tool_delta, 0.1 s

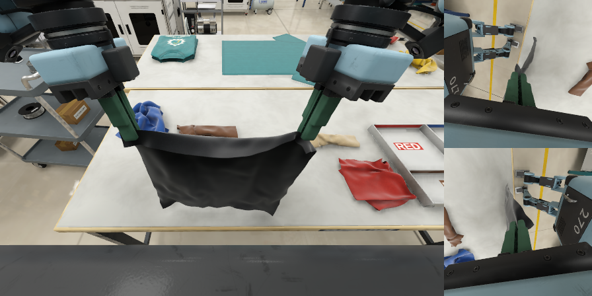R 137 200 191, -13 96 -24, 20 -21 -96, 3. L -147 202 193, 13 96 -24, 0 25 97, 3. Base. Head 0 52. Camera 1360, 0 79 62, 100 0 0

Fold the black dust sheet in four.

R500500500500500500503 L500500500500500500503 B500500500 E500500
